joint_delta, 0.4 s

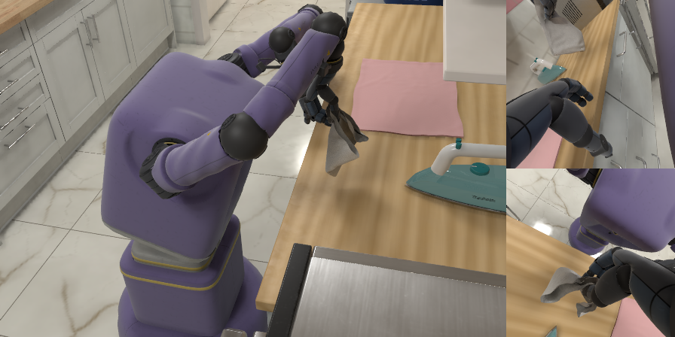R joints 147 22 -86 81 127 -111 -96, 516 -128 1088, 56 -13 -82, -78 24 -57, 0, tips 17 35 103, 26 48 105, 7 48 105. L joints 132 49 -72 144 95 -79 52, 392 119 946, 7 8 -99, -69 73 1, 75, tips 17 5 106, 26 -86 107, 7 -86 107. Torso joints 128. Camera 656 -1144 1730, -25 76 -61, 96 27 -6

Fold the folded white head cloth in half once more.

R490512522584439525414500t502508497i500494497m500498499 L499500499500498501500499t500500500i500501500m500501500
